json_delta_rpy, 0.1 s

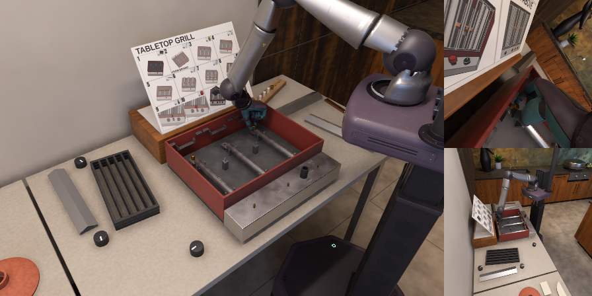R 492 -82 64, -17 0 -99, -16 -99 3, 2, tips 16 35 124, 16 59 125, 7 44 65, -10 42 58, -22 41 53. Base. Camera 57 907 833, 39 -67 -64, -86 -51 1

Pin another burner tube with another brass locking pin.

{"arm": {"position": {"x": -1.0, "y": 0.3, "z": -1.5}, "grip": 0.00, "thumb": {"thumb_x": 0.7, "thumb_y": 1.0, "thumb_z": 0.1}}}
